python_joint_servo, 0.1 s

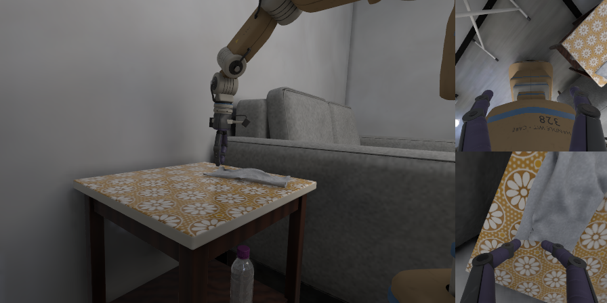R joints -50 121 -6 69 -21 33 37, 337 -669 534, 3 -1 -100, 30 96 0, 34, tips 0 -26 146, 0 25 146. L joints 170 -11 -104 83 -66 70 -79, 284 -10 919, 0 0 -100, 0 -100 0, 126, tips 0 75 146, 0 -74 147. Torso joints 209. Camera 386 98 650, -9 -99 -11, -100 9 3
right.servo_j([-0.869, 2.103, -0.112, 1.201, -0.372, 0.575, 0.645])
right.gripper.move(0.034)
right.move_thumb(0.000, -0.026, 0.146)
right.move_index(0.000, 0.025, 0.146)
left.servo_j([2.960, -0.184, -1.811, 1.444, -1.156, 1.227, -1.383])
left.gripper.move(0.126)
left.move_thumb(0.000, 0.075, 0.146)
left.move_index(0.000, -0.074, 0.147)
torso.move(0.209)

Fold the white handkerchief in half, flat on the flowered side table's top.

right.servo_j([-0.880, 2.105, -0.106, 1.196, -0.369, 0.575, 0.649])
right.gripper.move(0.033)
